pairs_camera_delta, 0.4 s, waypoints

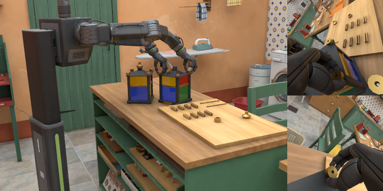R 278 -149 1953, 2 96 27, 100 0 -9, 20, tips 10 22 104, 20 55 105, 5 53 104, -8 34 51, -18 33 46. L 99 -140 1944, 1 96 28, -86 -14 50, 18, tips 15 -24 104, 20 -55 105, 5 -55 105, -8 -34 51, -18 -34 46. Base. Camera 572, -3 -96 -26

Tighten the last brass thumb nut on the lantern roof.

R: position x=+1 y=-1 z=+2 rotation rx=-0.4 ry=+9.5 rz=+2.0 grip=+5 thumb thumb_x=+2 thumb_y=-1 thumb_z=-1 index index_x=+0 index_y=+4 index_z=+0 middle middle_x=+0 middle_y=+5 middle_z=+0 ring ring_x=+0 ring_y=+0 ring_z=+1 little little_x=+0 little_y=+0 little_z=+1 | L: position x=+4 y=+0 z=+1 rotation rx=-0.8 ry=+9.5 rz=+1.7 grip=+6 thumb thumb_x=-1 thumb_y=+3 thumb_z=+0 index index_x=+0 index_y=-2 index_z=+0 middle middle_x=+0 middle_y=-3 middle_z=+0 ring ring_x=+0 ring_y=+0 ring_z=+1 little little_x=+0 little_y=+0 little_z=+1 | base forward=+0 left=+0 turn_left=+0.0
